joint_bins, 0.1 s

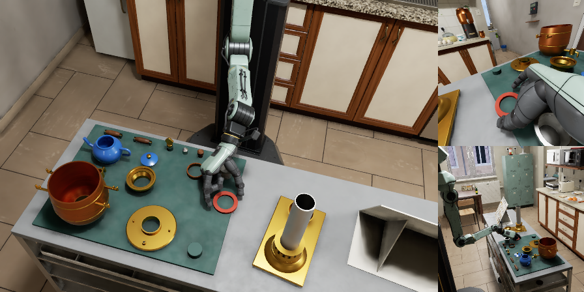R joints -19 -4 102 -27 -48 87, 622 137 35, 50 45 -74, 69 -72 4, 59, tips 20 3 149, 19 110 150, 8 53 90, -14 48 80. Torso joints 691. Base. Camera 1274 299 1093, -61 -18 -77, -33 94 4

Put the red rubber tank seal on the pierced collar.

128 128 127 128 129 128 131 128 128 128 128 128 128 128 128 128 128 128 128 128 128 128 128
